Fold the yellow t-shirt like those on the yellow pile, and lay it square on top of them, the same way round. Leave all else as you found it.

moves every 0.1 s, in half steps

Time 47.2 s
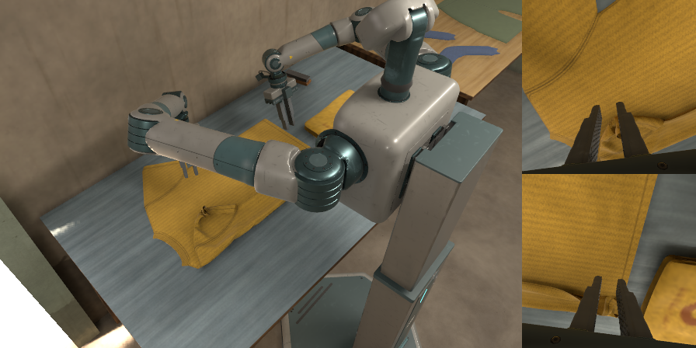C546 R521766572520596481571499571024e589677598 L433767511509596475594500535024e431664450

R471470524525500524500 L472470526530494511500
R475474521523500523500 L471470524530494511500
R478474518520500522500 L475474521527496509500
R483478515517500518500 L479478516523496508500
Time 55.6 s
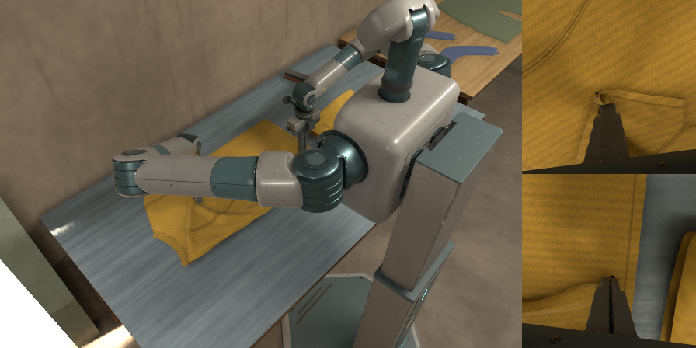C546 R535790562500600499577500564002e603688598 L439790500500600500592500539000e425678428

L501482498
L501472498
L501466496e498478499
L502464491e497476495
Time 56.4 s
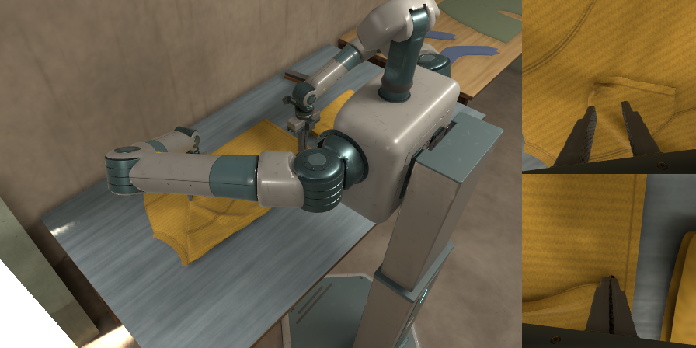C546 R535790562500600499577500564002e603688598 L439781497500600500592500539040e423672424

hold
hold
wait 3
L497498497500498500506
L493500498500494500500
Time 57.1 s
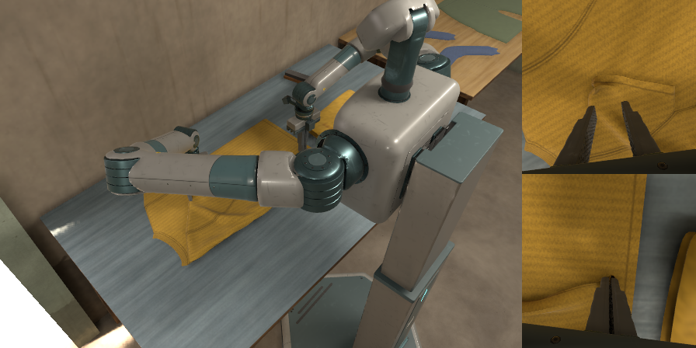C546 R535790562500600499577500564002e603688598 L439780497500600500592500540046e423671424

L489502497501488502500
L485504498501484502500
L483506498500480500500
L481510499500478500500
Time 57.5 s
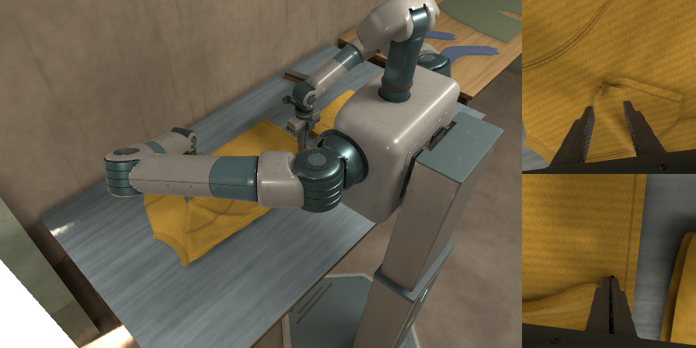C546 R535790562500600499577500564002e603688598 L436781496500600500587500548046e423672423

L482514501500476500500
L482520501500476500500
L486524502500478500500
L488530501500482500500
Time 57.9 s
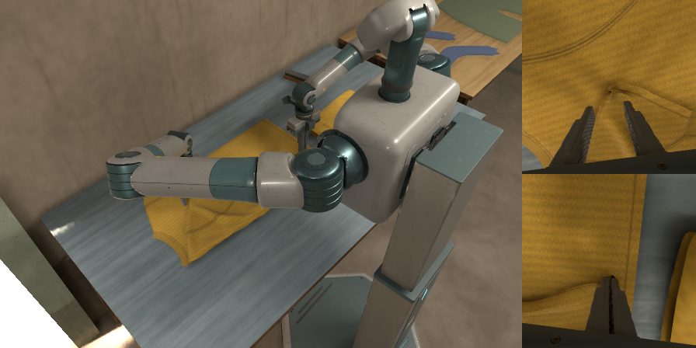C546 R535790562500600500577500564002e603688598 L433785497500600500580500560046e424675423

L490530503501488502500
L494528500501492502500e505518511
L498518499e504508514
Le502504508
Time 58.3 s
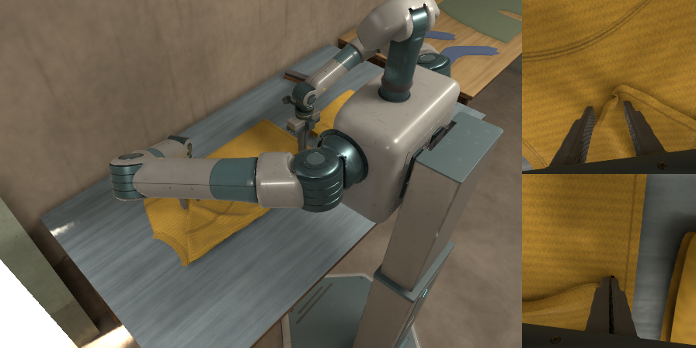C546 R535790562500600499577500564002e603687598 L431790497499600500577501564046e424678425

hold
hold
hold
L499498498500500500493
hold
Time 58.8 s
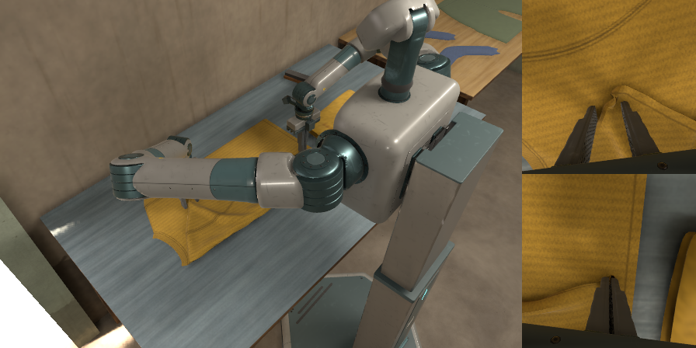C546 R535790562500600499577500564002e603688598 L431790497499600500577501564039e424678425

L502498499500500500493
hold
L502498499500500500493
hold
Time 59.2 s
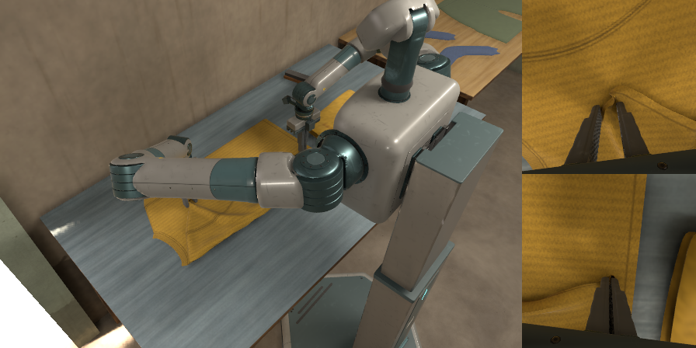C546 R535790562500600499577500564002e603688598 L431790497499600500577501564025e424678425

L501498498500500500493
hold
L501498498500500500493
hold
